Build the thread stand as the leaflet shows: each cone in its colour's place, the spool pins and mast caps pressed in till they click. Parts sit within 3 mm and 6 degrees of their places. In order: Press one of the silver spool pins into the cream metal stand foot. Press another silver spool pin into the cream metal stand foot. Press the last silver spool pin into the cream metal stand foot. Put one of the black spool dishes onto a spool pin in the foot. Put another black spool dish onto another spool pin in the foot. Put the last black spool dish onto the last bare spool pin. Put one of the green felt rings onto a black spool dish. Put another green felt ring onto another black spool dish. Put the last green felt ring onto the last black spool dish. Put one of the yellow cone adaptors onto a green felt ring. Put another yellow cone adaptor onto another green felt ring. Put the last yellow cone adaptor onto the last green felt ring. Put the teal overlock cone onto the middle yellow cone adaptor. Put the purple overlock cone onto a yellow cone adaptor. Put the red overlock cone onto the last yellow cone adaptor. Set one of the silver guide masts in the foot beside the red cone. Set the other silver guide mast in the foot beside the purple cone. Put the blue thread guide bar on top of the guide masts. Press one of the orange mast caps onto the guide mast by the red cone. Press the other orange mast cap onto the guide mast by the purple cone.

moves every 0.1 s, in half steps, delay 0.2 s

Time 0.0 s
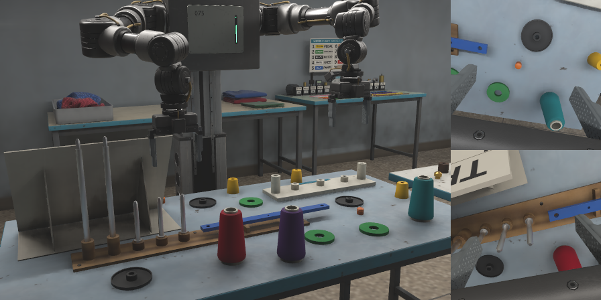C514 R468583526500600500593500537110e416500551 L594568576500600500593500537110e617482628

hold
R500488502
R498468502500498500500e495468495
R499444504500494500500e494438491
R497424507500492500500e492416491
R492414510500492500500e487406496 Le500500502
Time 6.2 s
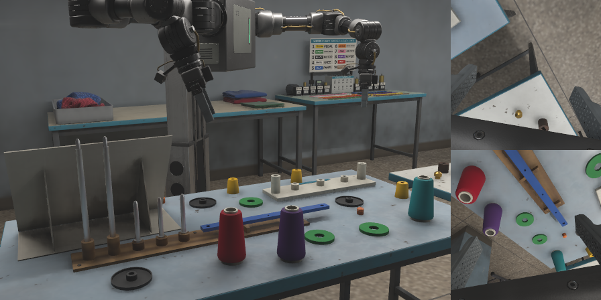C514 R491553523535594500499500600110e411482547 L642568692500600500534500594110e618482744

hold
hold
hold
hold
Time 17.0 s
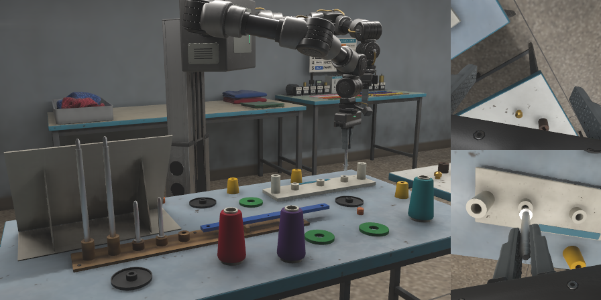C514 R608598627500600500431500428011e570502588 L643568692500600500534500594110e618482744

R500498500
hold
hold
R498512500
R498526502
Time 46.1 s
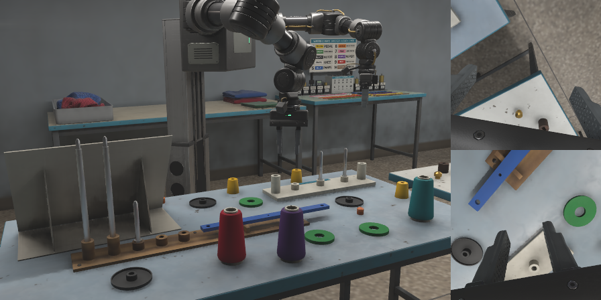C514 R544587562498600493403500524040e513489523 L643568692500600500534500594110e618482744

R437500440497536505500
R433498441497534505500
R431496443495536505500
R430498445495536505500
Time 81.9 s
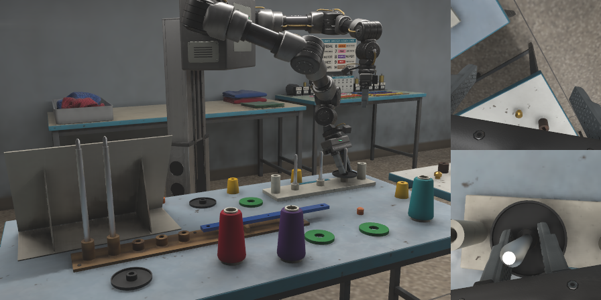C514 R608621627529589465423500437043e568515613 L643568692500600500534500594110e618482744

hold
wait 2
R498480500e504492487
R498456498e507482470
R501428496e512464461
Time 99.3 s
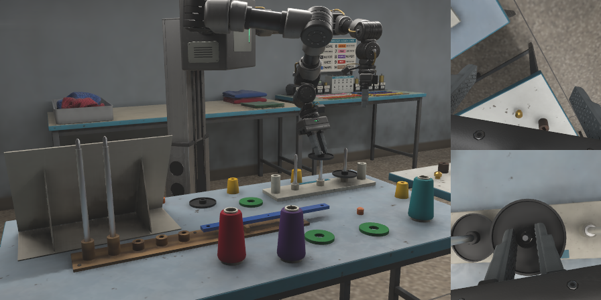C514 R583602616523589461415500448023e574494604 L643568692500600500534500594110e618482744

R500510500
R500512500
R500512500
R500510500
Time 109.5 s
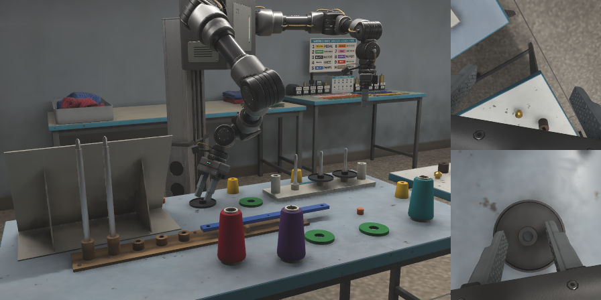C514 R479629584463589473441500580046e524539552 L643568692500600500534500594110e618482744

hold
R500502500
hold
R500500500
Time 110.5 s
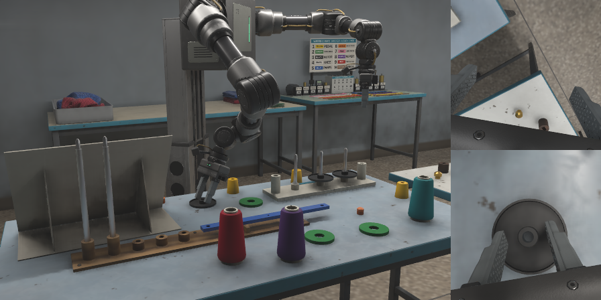C514 R479630584463589473441500581045e523540551 L643568692500600500534500594110e618482744

hold
R500500500500500500493
hold
R500500500500500500493
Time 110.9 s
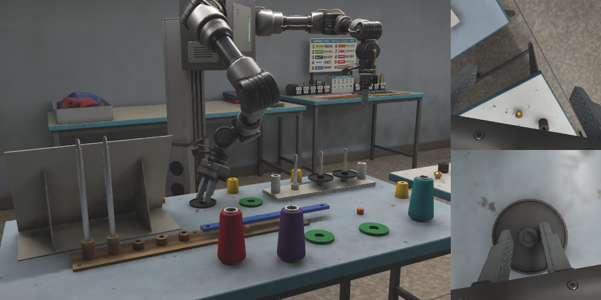C514 R479630584463589473441500581025e523540551 L643568692500600500534500594110e618482744

hold
hold
hold
R500500500500500500493
R500500500500500500504
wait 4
R498490502
R498482502
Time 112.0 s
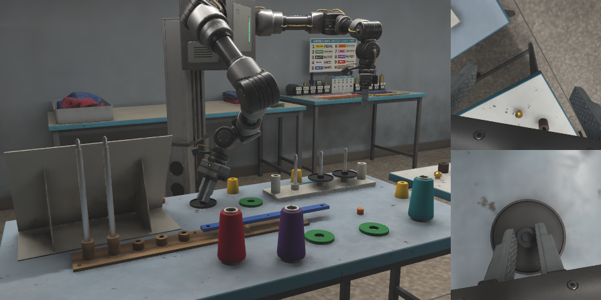C514 R479630584463589473441500581023e523540551 L643568692500600500534500594110e618482744

R500478500
R500476500
R504466499
R513458496500498500500
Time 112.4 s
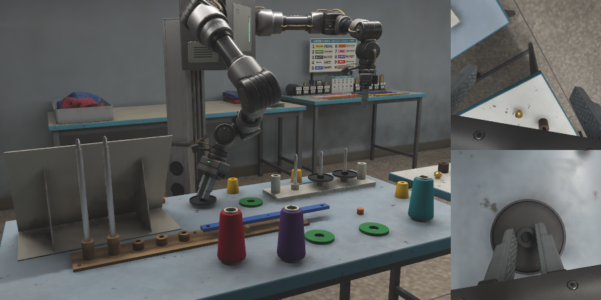C514 R479626584463589473441500581023e524538551 L643568692500600500534500594110e618482744

R538452485500494500500e548454498
R563452475500490500500e564434497
R580458470500486502500e556428492
R586466471500486502500
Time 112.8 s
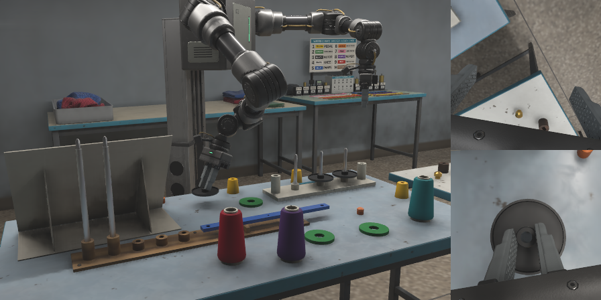C514 R485617582465589472439500579023e533529550 L642568692500600500534500594110e618482744

R587468475500486500500
R584468481500484500500e553432513
R581466490498478500500e564436530
R575466497498472500500e552452532
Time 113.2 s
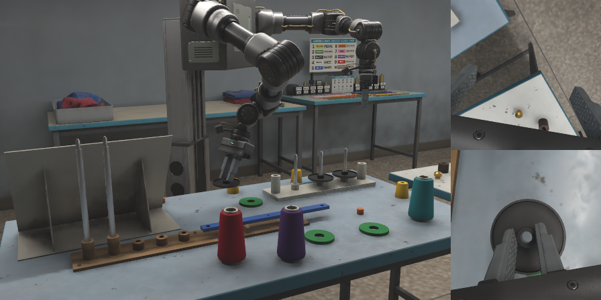C514 R503609576467589469431499572023e543514549 L643568692500600500534500594110e618482744

R570468506500468500500e549458538
R568468508500466498500e558450551
R566468509500466498500e552450552
R567468511500466500500
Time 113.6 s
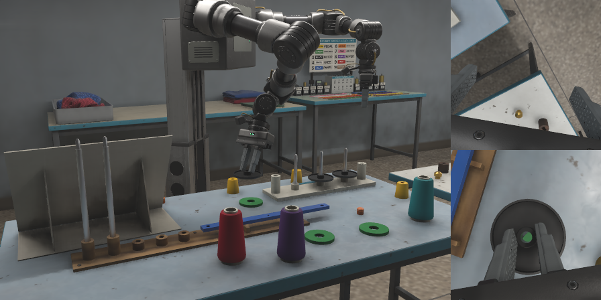C514 R519602576474589463417499556023e555504558 L643568692500600500534500594110e618482744

R567468515500466500500e536456543
R568468517500466500500e540446554
R564468517500466500500e533448549
R562470518500466500500e523458539
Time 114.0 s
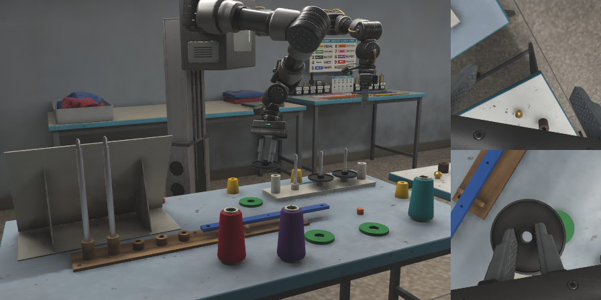C514 R534595578485589457405500533023e563493568 L643568692500600500534500594110e618482744

R556472519500466498500
R551474524500466498500
R549478536500466500500
R547482549500466500500e525472565
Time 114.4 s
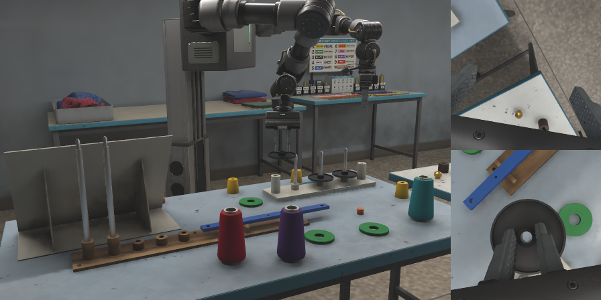C514 R547589583497589455400500507023e568485575 L643568692500600500534500594110e618482744

R537488563500466500500e529472588
R529494572500466500500e524486591
R525502573500466500500
R521510565500470500500
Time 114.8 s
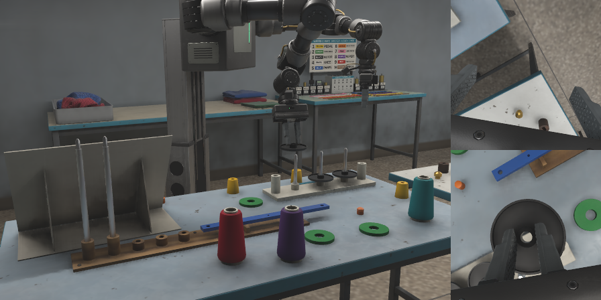C514 R557585596510589456402500478023e573480592 L643568692500600500534500594110e618482744

R513524540500482500500
R503538518
R499528504502498498500
hold
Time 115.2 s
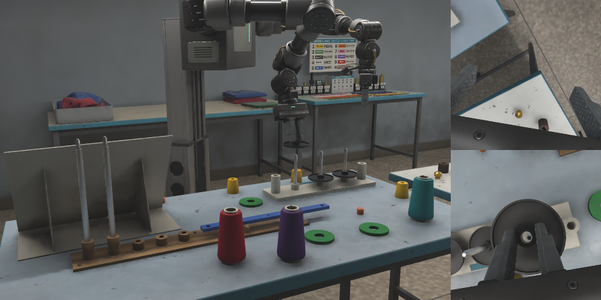C514 R560589606516589457407499464023e574486602 L643568692500600500534500594110e618482744

hold
hold
hold
hold
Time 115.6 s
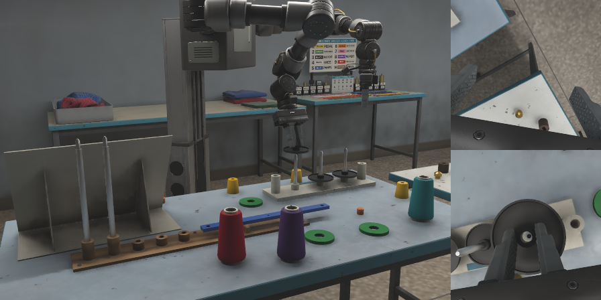C514 R560592606517589458407501464023e574487602 L643568692500600500534500594110e618482744

hold
R498504498
R498506500
R498506500
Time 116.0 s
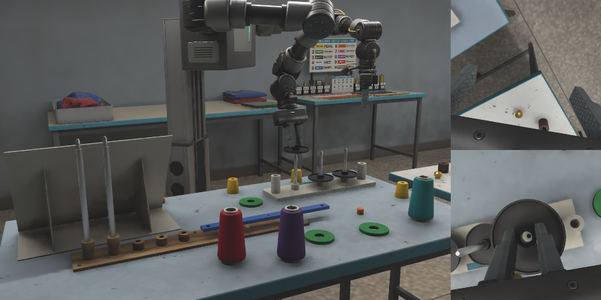C514 R559592606517589458407500464023e574487602 L643568692500600500534500594110e618482744

R500506500
R500506500
R500506500
R500508500
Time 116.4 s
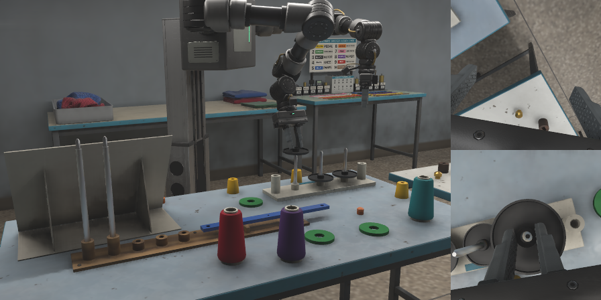C514 R559593606517589458407500464023e574489602 L643568692500600500534500594110e618482744

R500510500
R500510500
R500510500
R500510500
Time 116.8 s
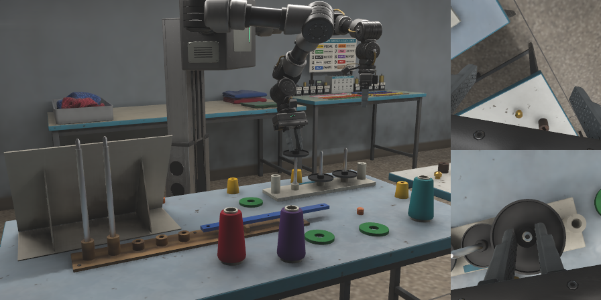C514 R560595606517589458407500464023e574491602 L643568692500600500534500594110e618482744

R500510500
R498512500
R498512500
R498510500
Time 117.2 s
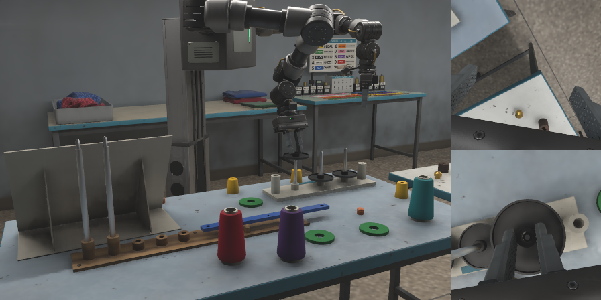C514 R560598606517589458407501464023e573493602 L643568692500600500534500594110e618482744

R500510500
R500512500
R500512500
R498510500
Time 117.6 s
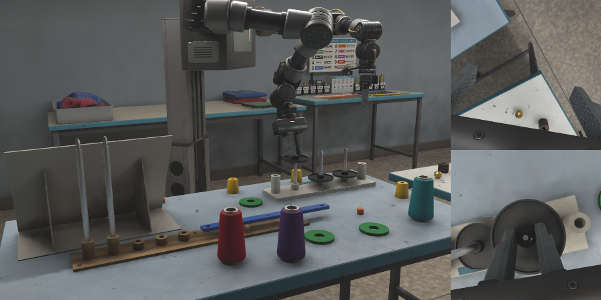C514 R559600606517589458407500464023e573495602 L643568692500600500534500594110e618482744

R500510500
R500510500
R500512500
R498512500
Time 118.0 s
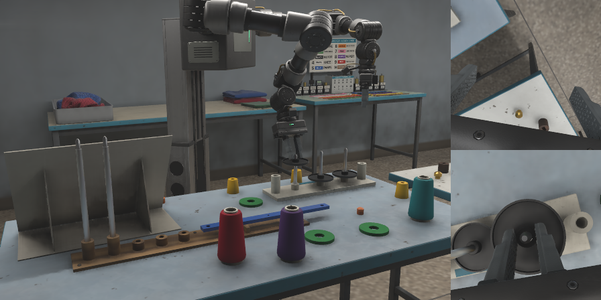C514 R559603606517589458407500464023e573498602 L643568692500600500534500594110e618482744

R498510500
R500510500
R500510500
R498512500
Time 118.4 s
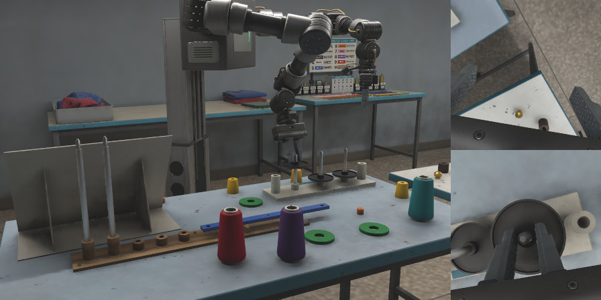C514 R559605606517589458407500464023e572500602 L643568692500600500534500594110e618482744

R498512500
R500510500
R500510500
R500510500
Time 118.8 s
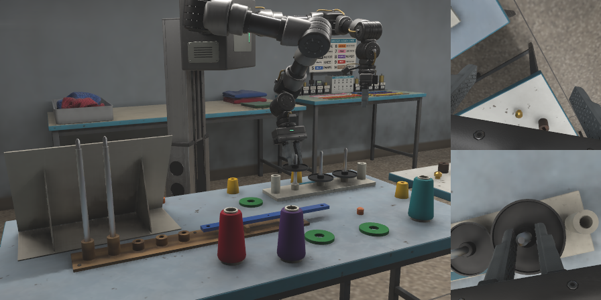C514 R559608606517589458407501464023e572502602 L643568692500600500534500594110e618482744

R500510500
R500512500
R498512500
R498510498
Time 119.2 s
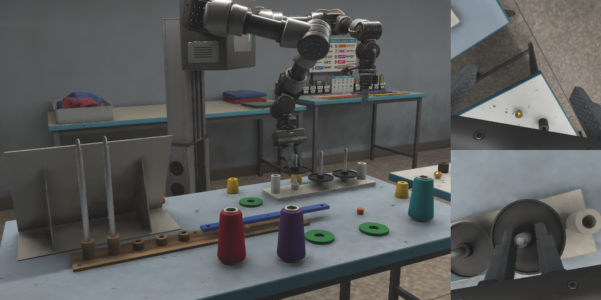C514 R559610606517589458407501464023e571504601 L643568692500600500534500594110e618482744

R500510500
R500512500
R500512500
R498510500
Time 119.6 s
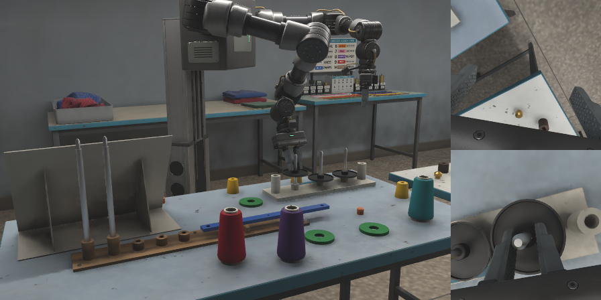C514 R559613606517589458407500464023e571506601 L643568692500600500534500594110e618482744

R498510500
R500512500
R500512500
R500510500
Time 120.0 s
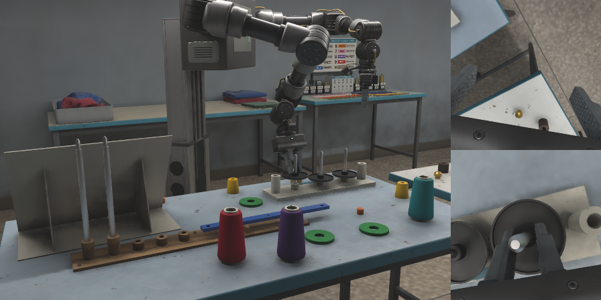C514 R559615606517589458407500464023e570509601 L643568692500600500534500594110e618482744

R498510500
R498510500
R500510500
R500508500
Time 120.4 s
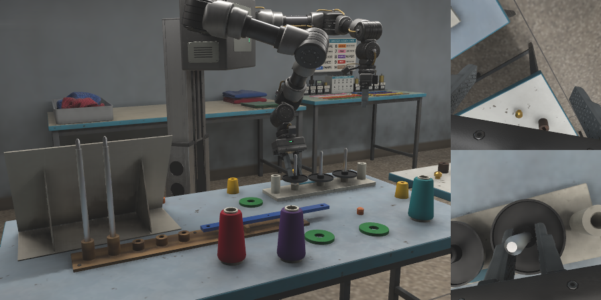C514 R559618606517589458407501464023e570510601 L643568692500600500534500594110e618482744

R498506500
R498506500
R500506500
R500504500
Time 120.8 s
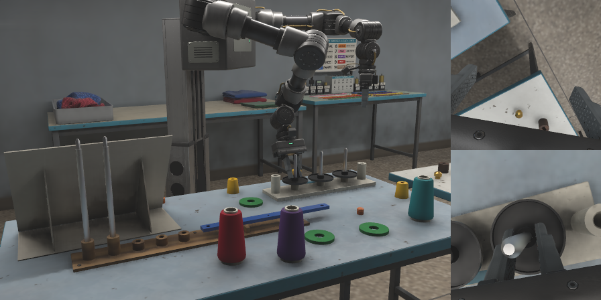C514 R559619606517589458407501464023e569512601 L643568692500600500534500594110e618482744

R498504498
R498504498
R500504500
R500506500
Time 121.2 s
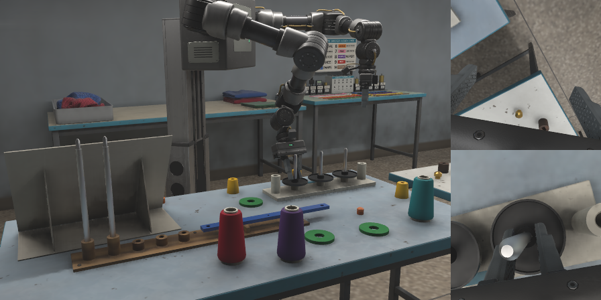C514 R559620606517589458407501464023e569512601 L643568692500600500534500594110e618482744

R500500500
hold
hold
hold
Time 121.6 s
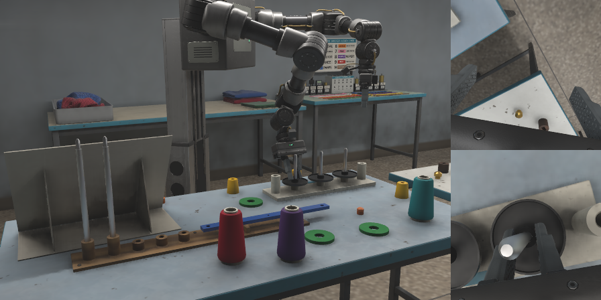C514 R559620606517589458407500464023e569512601 L643568692500600500534500594110e618482744

hold
R500500498500500500522
hold
R500500500
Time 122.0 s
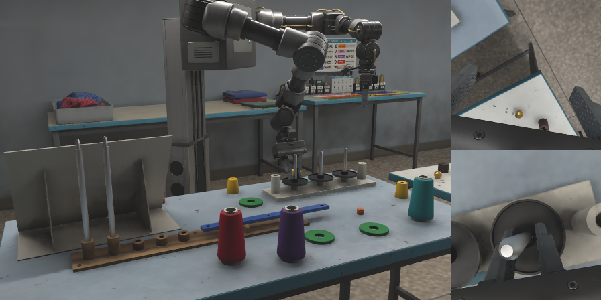C514 R559620606517589458407501464026e569512601 L643568692500600500534500594110e618482744

hold
hold
hold
R500478500500500500535e503490491
R500452500e508472488
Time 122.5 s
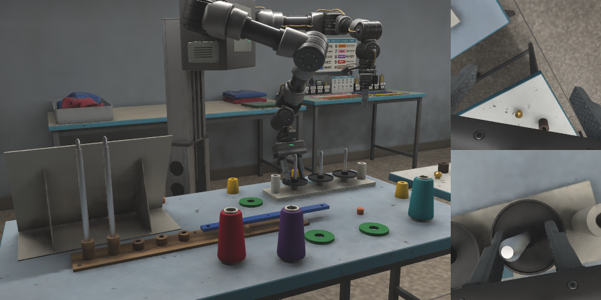C514 R559620606517589458407500464045e569512601 L643568692500600500534500594110e618482744

R502430500
R502416500
R500408498
R497408496e516412509
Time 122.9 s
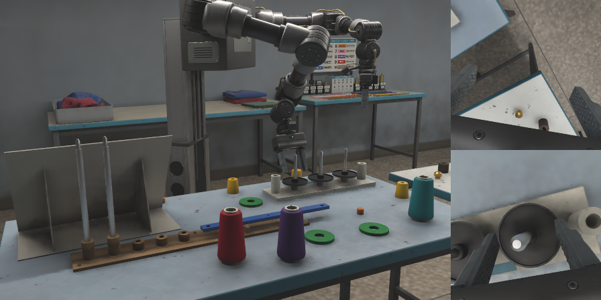C514 R559609606517589458407501464080e571503599 L643568692500600500534500594110e618482744

R501420480500496500500e510414496
R505438457500490500500
R506472430500484500500
R511502411498480500500
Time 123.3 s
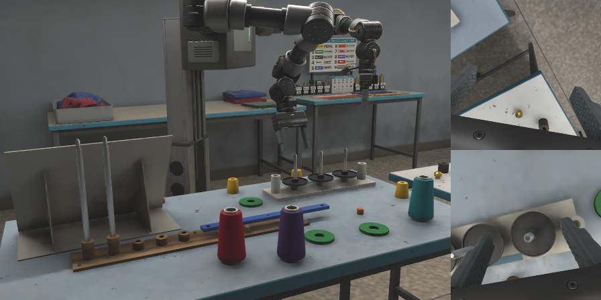C514 R559589602519589459408501460080e573486596 L642568693500600500534500594110e618482744

R512518405498480500500
R509520409500478500500e449510371
R494526420500476500500e431532360
R474536429500476500500e409558360
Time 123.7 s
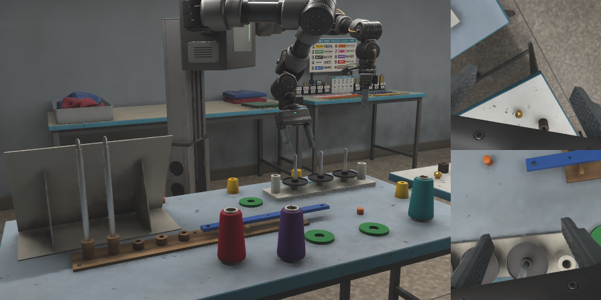C514 R562591585524589461414500449080e566486572 L643568692500600500534500594110e618482744

R448546448500480498500e400580381
R431552467500482498500e399588408
R426556482502482500500e382590415
R429558488502484500500e361576414
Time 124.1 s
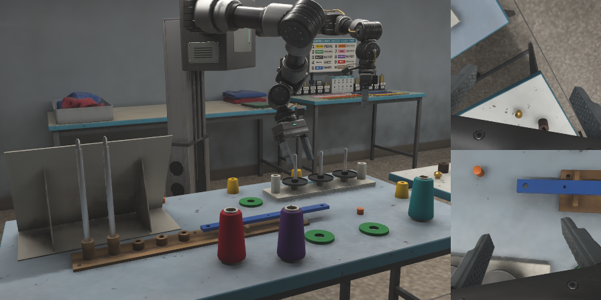C514 R554599571530589465424500436080e546501546 L643568692500600500534500594110e618482744

R443546489500486498500
R458530493500490498500e400518450
R465524500502492500500e414510460
R470524503502492500500e425504468
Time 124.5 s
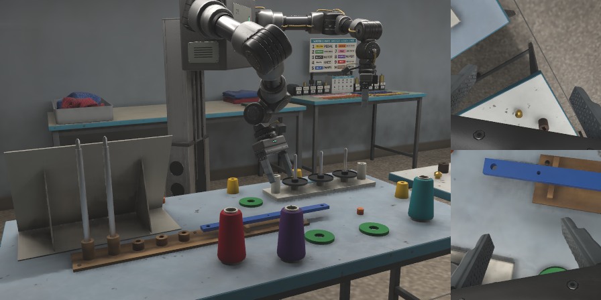C514 R541610568533589468431500428080e521512532 L642568692500600500534500594110e618482744

R471522507502492498500e444506481
R469522518502492498500e469518495
R468522524e481536507
R470522527502494500500e476554516
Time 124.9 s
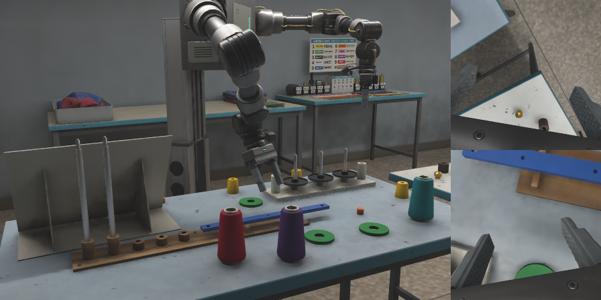C514 R533616568535589470435500424080e508515528 L643568692500600500534500594110e618482744

R475518531e474566525
R480514536502498498500e482576536
R482512540e492584550
R482514538e500584559
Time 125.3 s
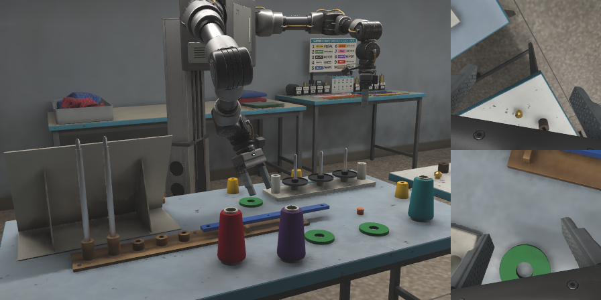C514 R526620573535589471437499422080e503528532 L643568692500600500534500594110e618482744

R486516539502500498500e468578550
R491518530e412568533
R491518518e411548524
R493514509e450528517
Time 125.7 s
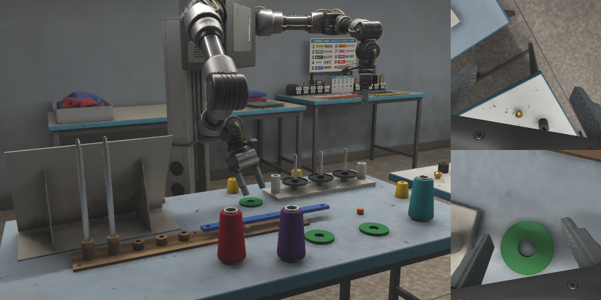C514 R522622581535590472437500422080e494543541 L643568692500600500534500594110e618482744

R501508508e484512511
R503504504500500498500e497504507
Re501500504
hold
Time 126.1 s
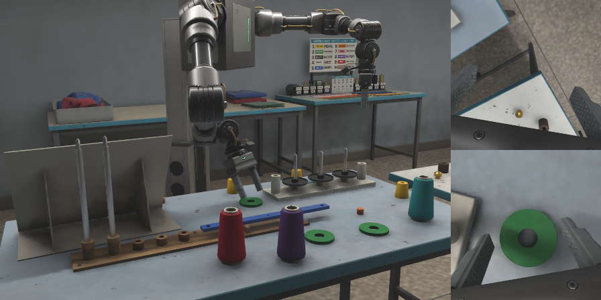C514 R521625583536589472437501422080e487547543 L642568692500600500534500594110e618482744

R500500502
hold
hold
hold
